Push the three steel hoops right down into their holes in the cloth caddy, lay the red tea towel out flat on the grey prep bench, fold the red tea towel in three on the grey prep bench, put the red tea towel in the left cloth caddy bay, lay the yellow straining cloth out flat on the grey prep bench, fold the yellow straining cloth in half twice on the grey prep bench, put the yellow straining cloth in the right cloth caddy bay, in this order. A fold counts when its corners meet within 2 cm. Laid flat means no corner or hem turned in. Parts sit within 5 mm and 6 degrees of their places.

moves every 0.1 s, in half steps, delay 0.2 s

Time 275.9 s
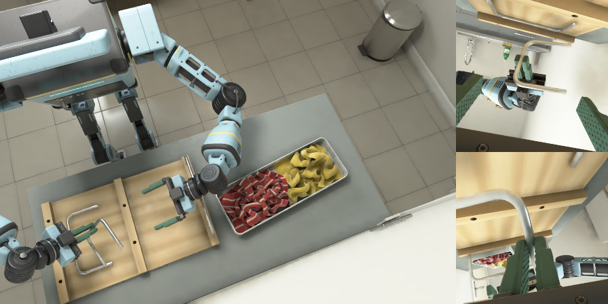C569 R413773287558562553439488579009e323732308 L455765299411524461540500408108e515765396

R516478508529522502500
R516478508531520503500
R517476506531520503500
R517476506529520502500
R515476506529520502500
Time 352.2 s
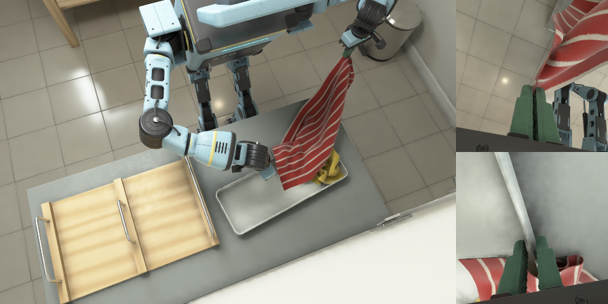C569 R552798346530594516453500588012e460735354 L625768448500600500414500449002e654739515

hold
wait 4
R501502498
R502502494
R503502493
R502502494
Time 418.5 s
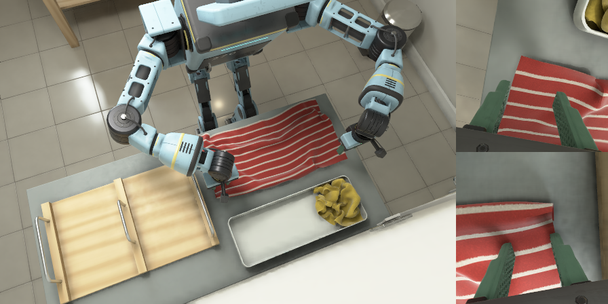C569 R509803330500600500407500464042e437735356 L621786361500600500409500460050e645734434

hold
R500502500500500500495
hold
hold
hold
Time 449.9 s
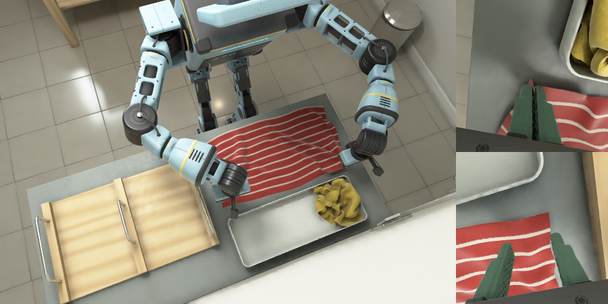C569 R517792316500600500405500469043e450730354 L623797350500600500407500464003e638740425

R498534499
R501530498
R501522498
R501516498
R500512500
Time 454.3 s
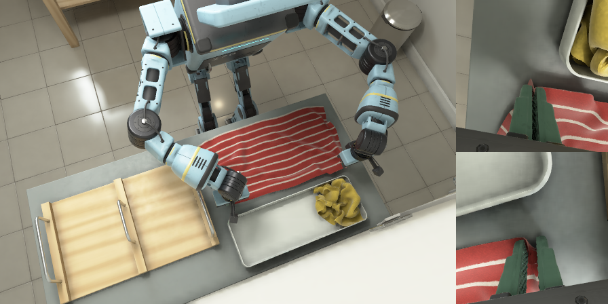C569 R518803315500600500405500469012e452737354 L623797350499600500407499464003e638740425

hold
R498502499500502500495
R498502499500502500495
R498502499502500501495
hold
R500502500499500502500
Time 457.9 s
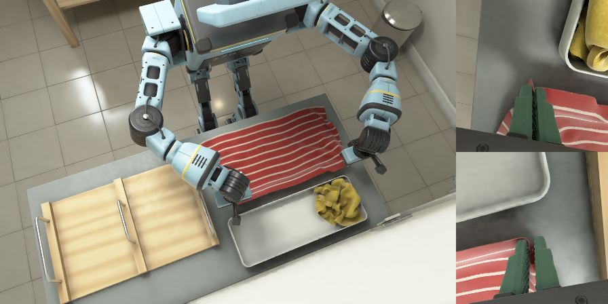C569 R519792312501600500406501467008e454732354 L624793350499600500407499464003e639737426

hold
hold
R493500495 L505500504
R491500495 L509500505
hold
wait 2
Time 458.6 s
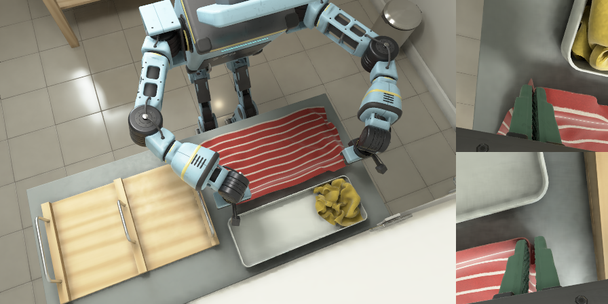C569 R518792312501600500406501467009e454732354 L624793351499600500407499464003e639737426

hold
R491502496 L507500503
R486502497 L509500504
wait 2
R493502497499502504500
hold
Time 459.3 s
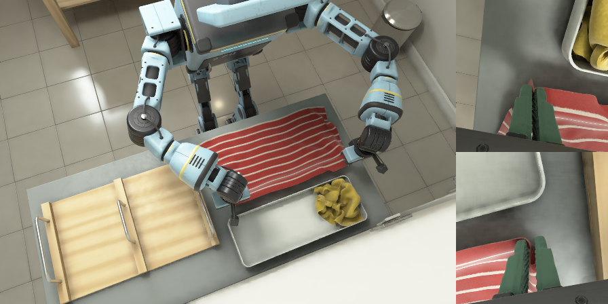C569 R517792312502600501406502467009e453732354 L624793351499600500407499464003e639737427

hold
hold
R500504496499500502500 L503504499
R506510496499498502500 L500510496
R508520497 L498518493
R508526495 L499524491
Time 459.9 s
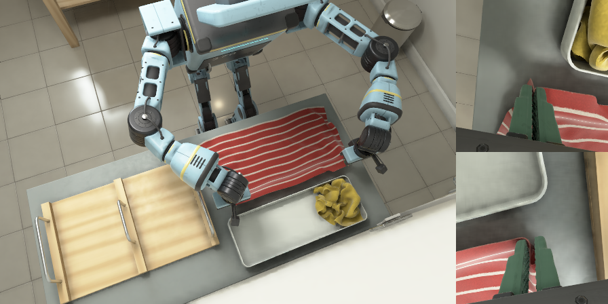C569 R518793311501600501406501466009e453732354 L624793350499600500407499464003e639738426

R507528492 L501528492
R505526491 L504528495
R504522491 L503524497
R500518494499500502515 L503518497498500499507
R497512497499500502506 L504512500
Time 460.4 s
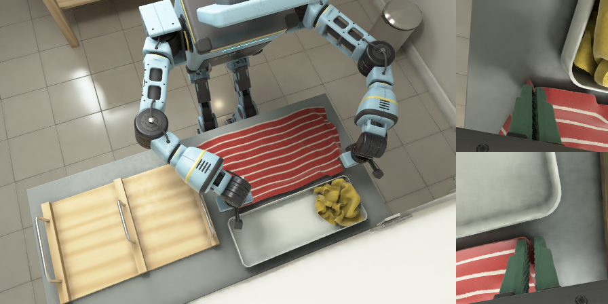C569 R520800310501600500406501466008e457735354 L624800348500600500407500464003e637741424

R495506496500500500508 L507506503500500500514
R493502497 L509504504
R491502496500500500518 L511504504500500500512
R489502496 L513502505
R488502498500500500510 L513500505500500500512
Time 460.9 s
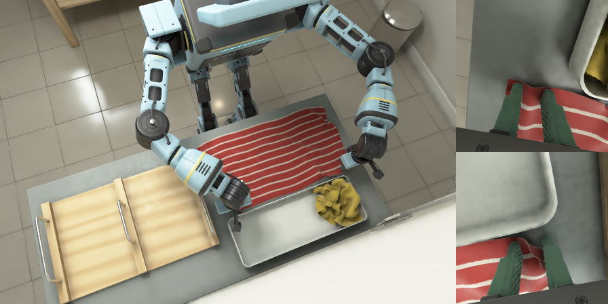C569 R519802309500600500406500466030e457737353 L626803349500600500407500464028e638742425

R488500498 L513498505
R490496498 L511496504
R492486499 L509488504
R495476502 L505476504
R499462508 L499460508e506474507
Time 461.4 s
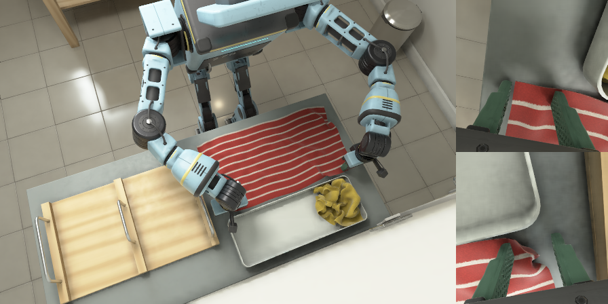C569 R516802308500600500406500466044e455737354 L629802350500600500407500464046e639742426

R501456513500500500505 L494452510500500500505
R503468510 L496466509
R500490504500500500497 L499490504
L501500498500500500497
hold
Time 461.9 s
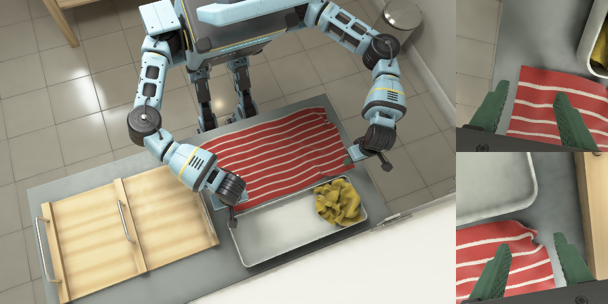C569 R516793310500600500406500466049e453732354 L629793352500600500407500464051e641737428

hold
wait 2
L500500500
hold
hold
R499492508 L491496507
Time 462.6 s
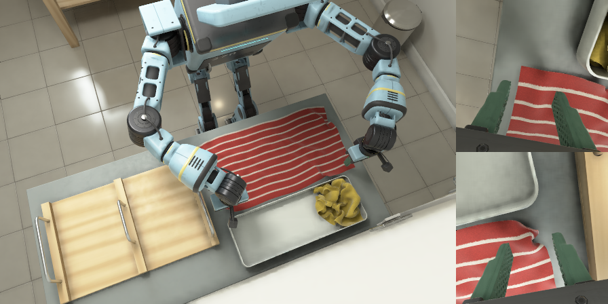C569 R516793310500600500406500466046e453732354 L629793352500600500407500464048e641737428

R499482519500500500513 L482490514500500500513
R499474530 L476484519
R501472537500498500522 L471482521502500501522
R501470543 L465478525
R501468548500500500514 L462474526500500500513
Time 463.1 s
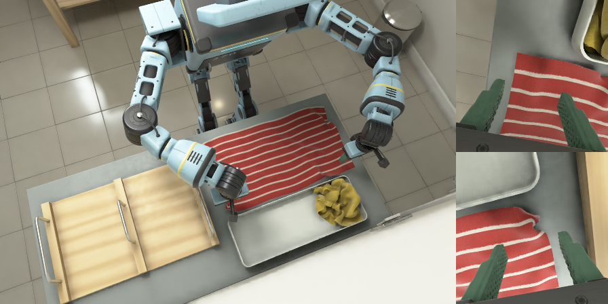C569 R516789315500600500406500466066e450730354 L625791355500600500407500464068e642737430

R500466549500500500500 L460470527
R500468549502498501514e485474507 L460470527500500500513
R500470545 L462474526
R500474539 L469480525
R500480532 L476484519
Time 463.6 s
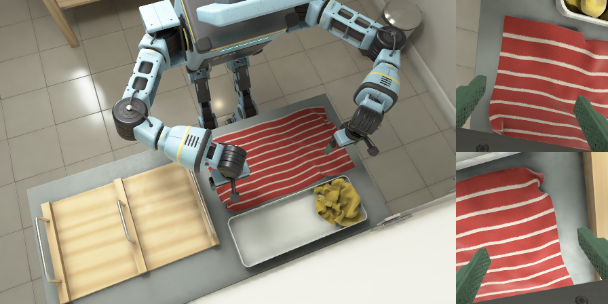C569 R516781326500600500406500465100e445725356 L615784362500600499407500464100e644733433

R500482523 L484486515
R499490513 L490492509
Le500492500
hold
hold
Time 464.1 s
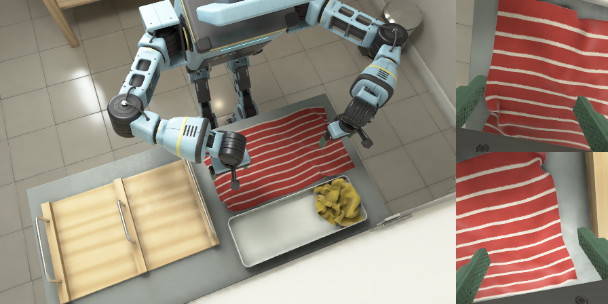C569 R516776334500600500407500465100e442722357 L609780366500600500407500464100e645732435

R501496498
hold
R501502498500502500500 L501502503500498500500
R501502496500506500500 L502502505500492500500
R500504496500514500495 L503502510500486500503
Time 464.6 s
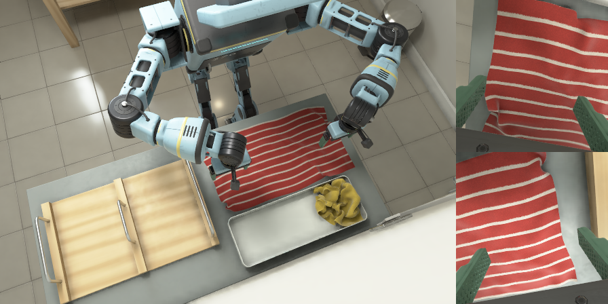C569 R516776334500600500406500465100e442723357 L609780366500600500407500464100e645731435

R498504493500518500500 L502504511500482500500
R498506489500524500492e502494501 L502506511500476500495
R499508487500530500500 L503508514500470500500
R499510485500534500495 L504508519500466500500
R499514485500534500500 L505510521502466501500
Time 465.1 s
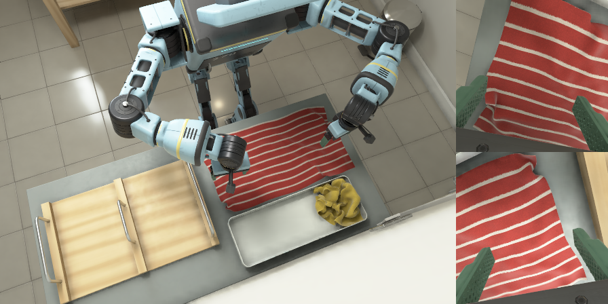C569 R516777332500600500402500481091e443722357 L610780369500600500414500448098e646731437

R500510483498534499495 L503506520500466500497
R499512485500534500500 L502506522500466500500
R499512485500534500495 L503508520500466500500
R499510485500534500500 L505508519500466500500
R500510483500534500495 L504508519500466500500
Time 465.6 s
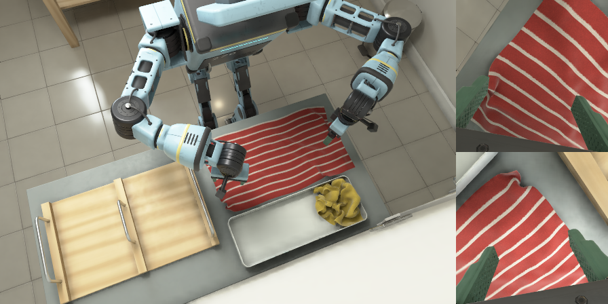C569 R516780328500600500401500510081e444723356 L611783374500600500433500426095e649732441

R500510483500534500500 L504508519500466500500
R500510483500534500496 L504508519500466500496
R501510485500534500500 L504508519500466500500e507496515
R499510485500534500495 L504508519500468500500
R499510485498534499500 L503506520500468500500
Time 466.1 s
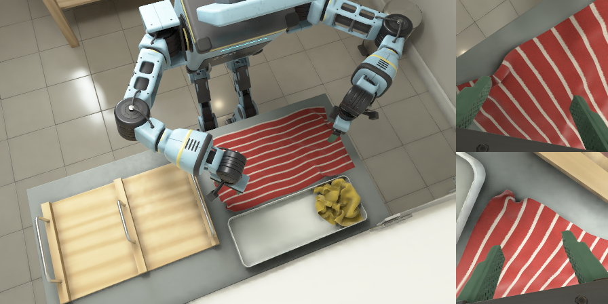C569 R516783323500600500411500545067e446725356 L612785380500600500464500407091e652733446

R498510484498534499495e504496500 L503508520502466501500
R499508485500532500500 L504506519502466501500
R499508485500534500495 L504508519500466500497
R498512484500534500500 L504508519500466500500
R498512484500534500495 L505508519500466500496
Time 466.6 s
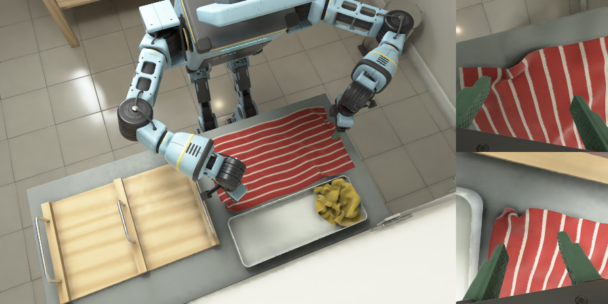C569 R516785319500600500430500571052e448725356 L613787385500600500495500400091e654733450

R498510484500534500500 L506508517500466500500
R499510487500534500495 L504506517500466500500e506496517
R501510487500534500500 L503506514500466500500
R502508490500526500500 L502504511500474500500
R499506491 L503504510
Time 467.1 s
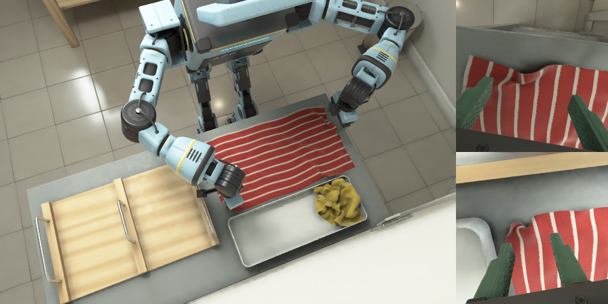C569 R515788315500600500457500590042e449726355 L614789390500600500528500404086e655734455

L502502507500498500503
hold
L500500500500500500496
hold
hold
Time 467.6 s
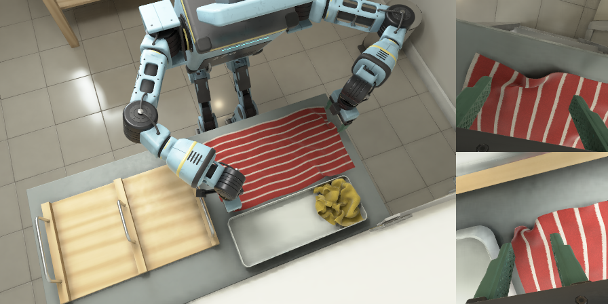C569 R515789313500600500464500593042e450727355 L614790392500600500536500407089e656734457

hold
hold
R499514502500500500503 L489514511500500500480
R500528504 L484528520
R500538504500500500497 L490536515
R500538500 L496538505
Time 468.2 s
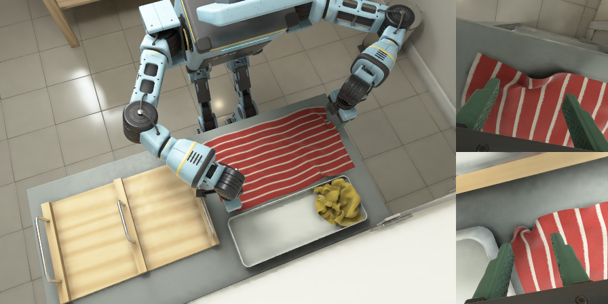C569 R515790313500600500464500593044e450727355 L614791393500600500536500407072e656735457

R501536498 L500536500
R501532498 L501530498
R502524501 L501522498
R502514501 L502516501
R502510501 L502512501
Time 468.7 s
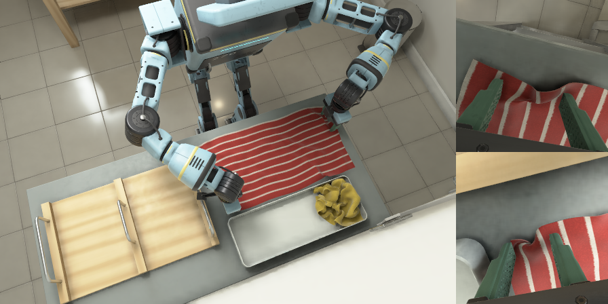C569 R515801313500600500464500593041e451732354 L612801395500600500536500407065e657739457

R500510500 L500508500
L498504499
R499504502500500500505 L500504500500500500507
L499504502
R499502502500500500505 L498504506500500500506
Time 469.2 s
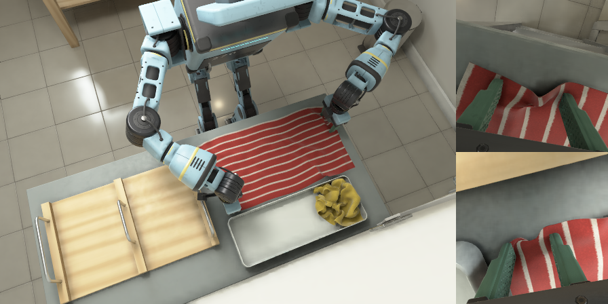C569 R515803314500600500464500593041e451734354 L612803395500600500536500407067e656740457

R499502504 L497504507
R498504506500500500505 L497504507500500500506
L499504508
R499504502502500501505 L499504508500500500507
R499504504 L499504508
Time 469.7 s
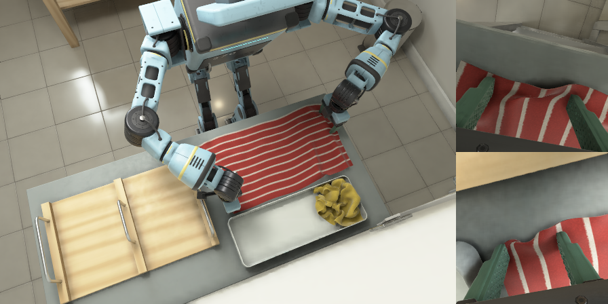C569 R515803315501600499464501593055e450733354 L612803396500600500536500407083e657740458

R500504504501500503506 L497504507500500500507
R500502504 L498504506
R500502504500500500505 L498504506500500500506
R499504504 L500504506
R497504501500500500505 L497504507500500500507
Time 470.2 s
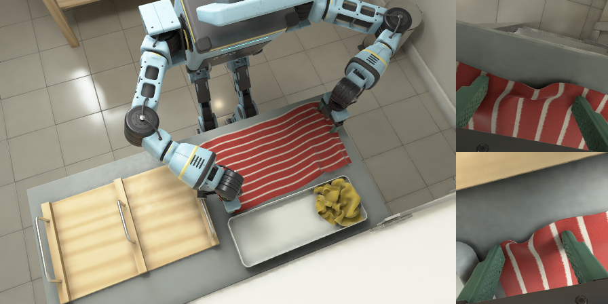C569 R515803315500600500464500593071e450733354 L612803397500600500536500407100e657740459

R499504504 L497504507
L498504506
R499504502502500501500 L499504504
Le502494501
R499498502e503494499 L499498502
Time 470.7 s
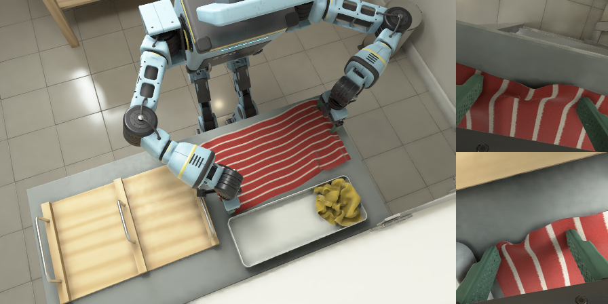C569 R515803316500600499464501593076e449733354 L611803399500600500536500407107e657740460

R499490502 L499490502
R500474500 L501474498
R499464502 L499464497
R498456499 L498456499
R498458499 L500458504
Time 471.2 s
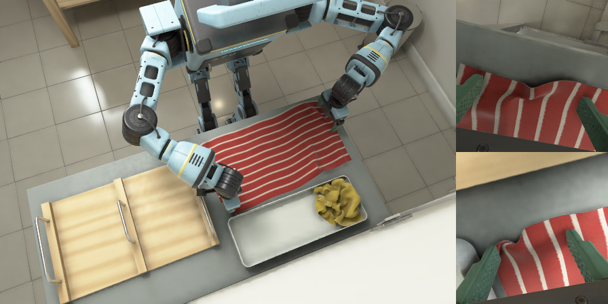C569 R515799316500600500464500593076e449731354 L611799399500600500536500407108e657738460

R499464497 L501466503
R501474498 L499476502
R501488498 L500488500
hold
hold
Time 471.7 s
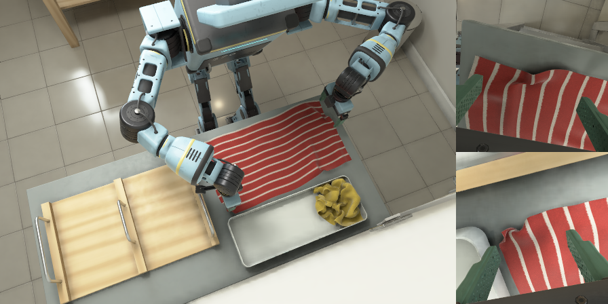C569 R514790316500600500464500593076e448727355 L611790399500600500536500407108e657735461

hold
B500502500
B500508500
B500516500
B500524501
B500528501
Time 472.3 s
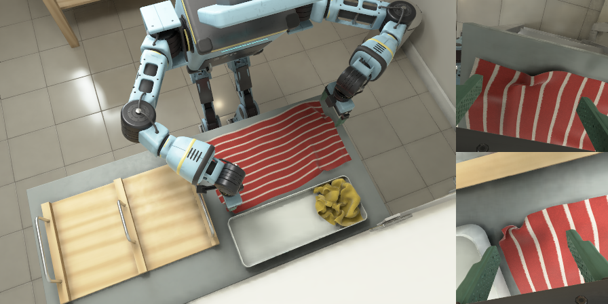C569 R516790316500600500464500593076e450727356 L612790400501600500536500407108e659735461

B500530501
B500528500
B500523500
B500516500
B500508500
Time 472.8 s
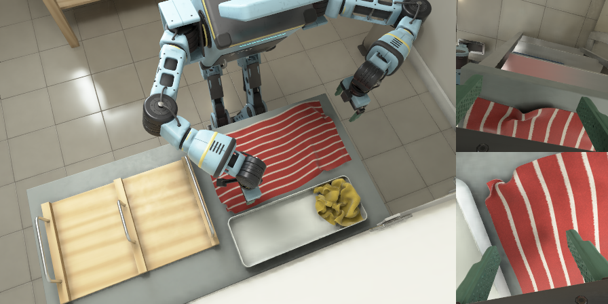C569 R531790322500600500464500593076e464727361 L627790406500600500536500407108e672735467

hold
hold
hold
hold
hold
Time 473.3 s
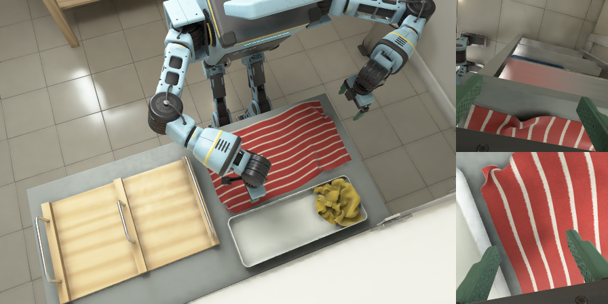C569 R533790323500600500464500593076e468727362 L630790407500600500536500407108e676735468

hold
hold
R507496509500496500500 L498498493500504500500
R514492520500490500503 L499496485500510500495
R515490527500486500500 L499494480500516500500
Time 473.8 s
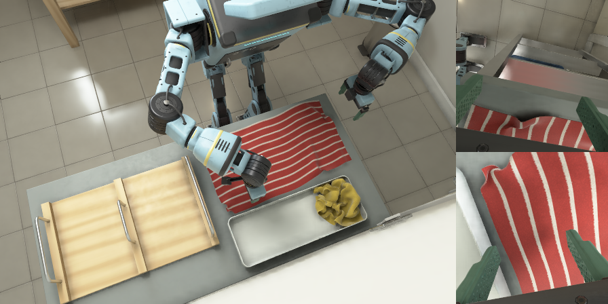C569 R534790323500600500464500593076e467727362 L630790407500600500536500407108e676735468

R516490532500482500495 L497494480500518500496
R520488538500476500500 L495494474500524500500
R523488541500472500492 L494492470500528500495
R524486544500470500500 L493490467500530500500
R523486547502470501497 L496490466500530500496
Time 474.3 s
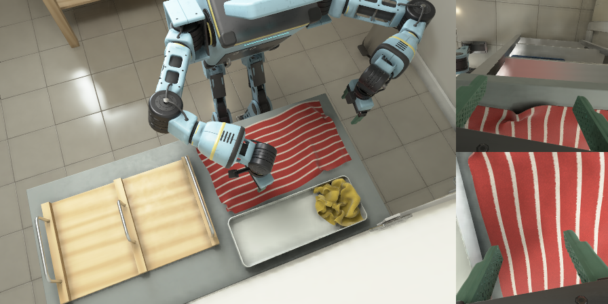C569 R539787332500600499448501585068e468725362 L629788401500600500519500402094e675734463

R524484550502470501500 L496490466500532500500
R526484549500470500500 L496490466500532500495
R531484548500470500500 L495490464500530500500
R533486549502470501495 L495490464500530500495e486490471
R534488552502470501500e525488501 L495492464500530500500
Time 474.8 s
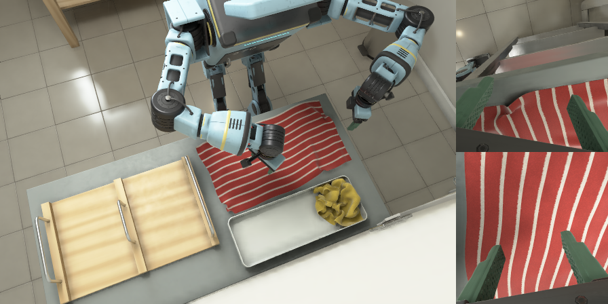C569 R545783345500600499426500567065e470723363 L628785391500600500489500401085e672733455

R533492553500470500500 L496494466500530500496
R538494557501470498500 L496498466498530499500
R541502561501470498495 L496502466498528499495
R546504565500470500500 L498500467500528500500
R546506569500472500497e552492505 L498502467500530500496
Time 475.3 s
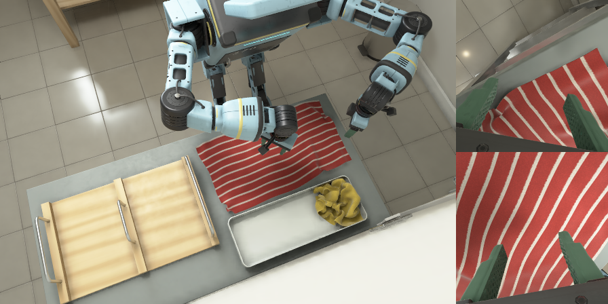C569 R555780360500600500410500543055e477721363 L626784382500600500461500408071e668732448

R550506571500472500500 L498502467499530502500
R553504570500470500500 L498502467500528500495
R555504568502470501500 L500502468500528500500
R555506568502472501495 L500504468500530500495
R555508568500472500500 L499504470498530499500
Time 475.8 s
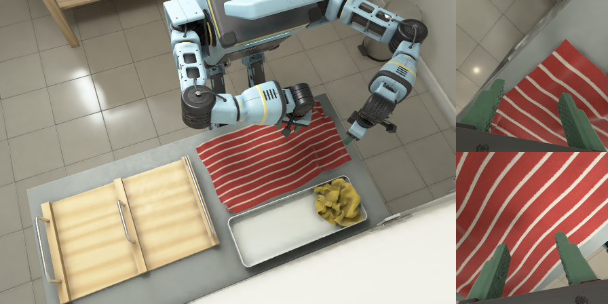C569 R569781379500600500401500516052e492720364 L626784372500600501437500422062e663733440

R553508568501470498500 L497504469498528499496
R551506567501470498500e563498524 L499504470500528500500
R552504565500472500495 L500506468500530500495
R550508560500472500500 L500506472498530499500
R548514555501472498500 L499508476500528500497
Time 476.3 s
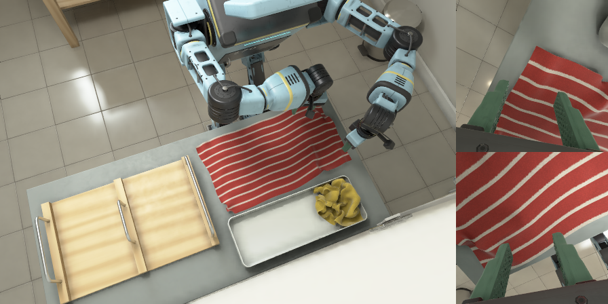C569 R584783397500600500401500488042e510721369 L626785364500600501418500443048e658734434

R546516548501478498500 L496510477500520500500
R540518541500486500500 L494512483500514500500
R524512522500494500500e527524513 L497508490
Re507530498 Le500494500
Re498534493 L500500500498500499497
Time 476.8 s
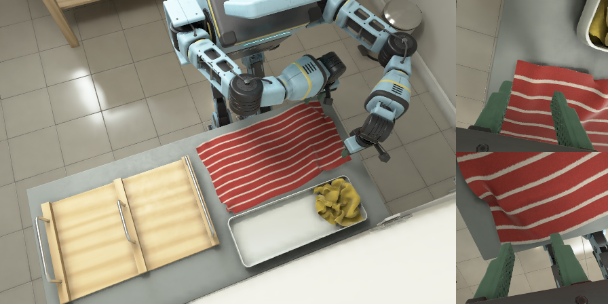C569 R596787411499600500405499469042e526724377 L625788358500600501408500460045e654736429

R505502504501496498500e506526500 L500500496498502499507
R515514517500492500500 L500516496500508500500
R523518519500492500500 L498518493502508501500
R521514517 L499508491
R513512509 L498506495
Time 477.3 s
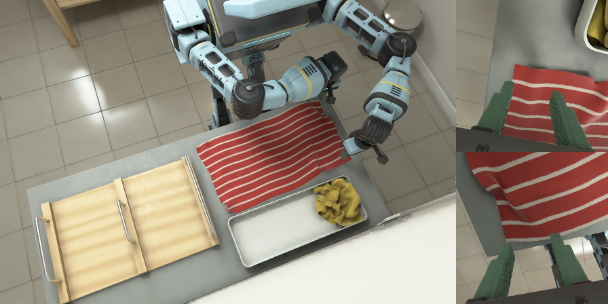C569 R598789413500600500406500465042e528731378 L625790357500600500407500464042e653735429

R507506505
hold
hold
R500502500500502500500 L500502500
R499510504500510500500 L503512499500494500500
R497520507500516500500 L503522497500490500500
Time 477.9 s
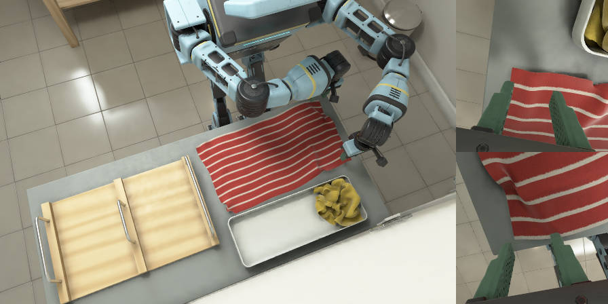C569 R601791415500600500407500464042e532732380 L625791356500600501407500464042e652736428

R498530506500512500500 L503532497500492500500
R499536502 L501536496
R499536502 L501532498
R499530502 L499528502
R499522504 L501522503
